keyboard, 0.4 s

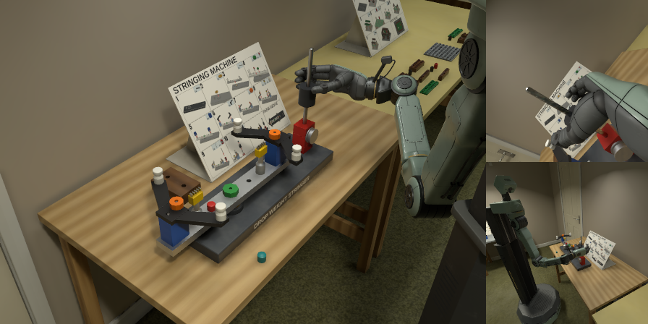R 190 628 1236, -95 3 -32, -31 8 95, 90, tips 19 2 149, 27 111 150, 5 111 150, -16 112 146. Base. Camera 895, 0 59 81, 100 -1 0

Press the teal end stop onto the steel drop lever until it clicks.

> r38
